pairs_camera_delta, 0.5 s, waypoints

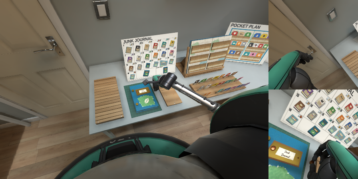R 137 -14 660, 0 56 83, -5 -83 56, 1, tips 17 34 106, 19 56 108, 6 45 62, -10 43 56, -22 41 51. L -363 -161 193, -1 56 83, 25 80 -54, 96, tips 15 12 123, 21 -106 124, 4 -106 125, -13 -107 122, -28 -104 102. Base. Head -14 54. Camera 579, 1 -56 -83

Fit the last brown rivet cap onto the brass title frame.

R: position x=-31 y=+2 z=+14 rotation rx=+0.0 ry=-9.8 rz=-13.4 grip=-1 thumb thumb_x=+0 thumb_y=+6 thumb_z=-3 index index_x=+1 index_y=-6 index_z=-3 middle middle_x=+0 middle_y=+0 middle_z=+0 ring ring_x=+0 ring_y=+0 ring_z=+0 little little_x=+1 little_y=-1 little_z=+1 | L: position x=+0 y=+0 z=+0 | base forward=+0 left=+0 turn_left=+0.0
